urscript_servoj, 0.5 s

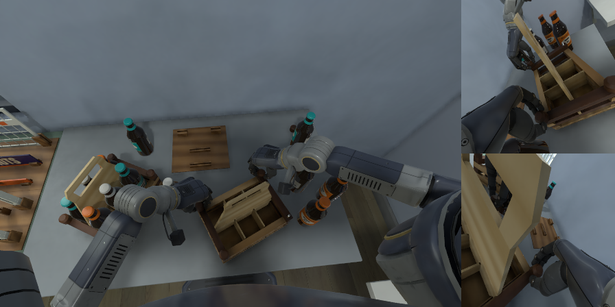R joints 70 58 -121 102 54 -35 -7, 393 -135 109, -1 0 -100, 61 79 0, 18, tips 15 29 124, 24 61 125, 7 64 125, -10 43 56, -22 41 51. L joints -58 -23 32 114 32 -62 -34, 307 66 111, 0 0 -100, -53 85 0, 19, tips 14 -29 124, 24 -63 125, 6 -63 125, -10 -43 56, -22 -42 51. Torso joints 749. Base. Head -6 60. Camera 99 -7 774, 49 -5 -87, -10 -99 0
servoj([1.2149, 1.0100, -2.1096, 1.7826, 0.9461, -0.6122, -0.1143]) # right
rq_move(206) # right
set_thumb([0.015, 0.029, 0.124]) # right
set_index([0.024, 0.061, 0.125]) # right
set_middle([0.007, 0.064, 0.125]) # right
set_ring([-0.010, 0.043, 0.056]) # right
set_little([-0.022, 0.041, 0.051]) # right
servoj([-1.0048, -0.4078, 0.5552, 1.9834, 0.5597, -1.0748, -0.5952]) # left
rq_move(204) # left
set_thumb([0.014, -0.029, 0.124]) # left
set_index([0.024, -0.063, 0.125]) # left
set_middle([0.006, -0.063, 0.125]) # left
set_ring([-0.010, -0.043, 0.056]) # left
set_little([-0.022, -0.042, 0.051]) # left
set_torso([0.749])
set_base([0.000, 0.000, 0.0000])
set_head([-0.1003, 1.0496])

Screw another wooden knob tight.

servoj([1.2171, 1.0083, -2.1093, 1.7836, 0.9413, -0.6171, -0.1111]) # right
rq_move(191) # right
set_thumb([0.015, 0.025, 0.124]) # right
set_index([0.024, 0.065, 0.126]) # right
set_middle([0.006, 0.068, 0.126]) # right
set_little([-0.021, 0.041, 0.051]) # right
servoj([-1.0041, -0.4097, 0.5558, 1.9884, 0.5595, -1.0770, -0.5940]) # left
rq_move(244) # left
set_thumb([0.017, -0.044, 0.119]) # left
set_index([0.021, -0.050, 0.121]) # left
set_middle([0.006, -0.056, 0.122]) # left
set_ring([-0.011, -0.042, 0.056]) # left
set_little([-0.021, -0.041, 0.052]) # left
set_head([-0.1016, 1.0489])
